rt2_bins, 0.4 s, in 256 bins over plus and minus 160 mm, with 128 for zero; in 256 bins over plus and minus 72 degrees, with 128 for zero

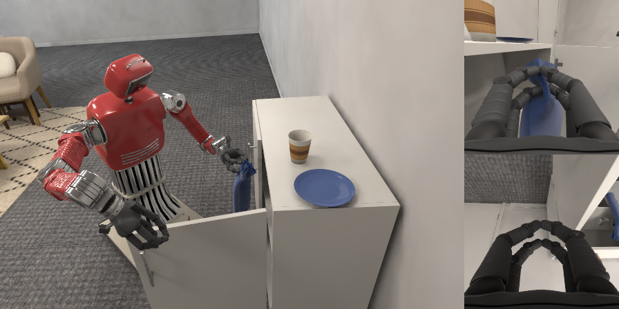R 816 -309 855, 36 44 -83, -77 64 1, 0, tips 18 -8 146, 18 5 147, -18 6 147, -18 -6 147. L 638 196 744, 94 -33 9, -33 -94 1, 0, tips 19 4 147, 18 -11 146, -18 -3 144, -18 17 148. Camera 1391 -543 1494, -62 57 -55, 70 71 -6

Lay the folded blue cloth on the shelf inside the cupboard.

0 128 128 99 128 128 128 255 128 128 128 128 129 129 128 128 128 128 128 128 127 128 99 128 128 128 255 128 128 128 128 128 128 128 128 128 128 128 128
